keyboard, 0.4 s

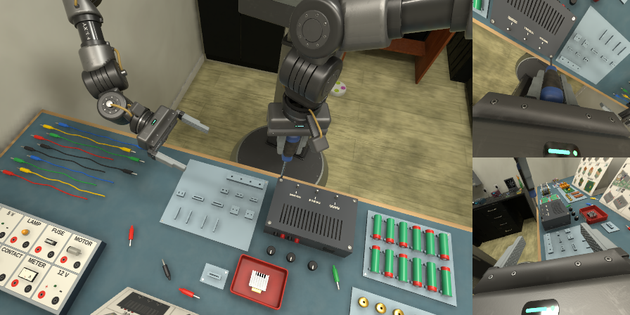R -114 551 372, 89 25 -38, -40 0 -92, 110. L 109 498 332, 0 100 0, -100 0 1, 29. Base. Camera 719, -1 85 53, 100 2 0

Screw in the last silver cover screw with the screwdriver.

L> q34 x29
